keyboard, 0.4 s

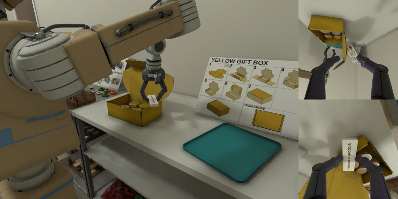R 10 258 741, -3 97 23, -99 0 -13, 27, tips 0 -20 145, 0 24 147. L -195 164 1041, 74 51 -44, 47 6 88, 43, tips 0 30 146, 0 -30 147. Base. Camera 1178, -1 33 94, 100 3 0

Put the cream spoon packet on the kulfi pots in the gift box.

R> a70 f4 w68 i1 e5 x15 L> a1 x1
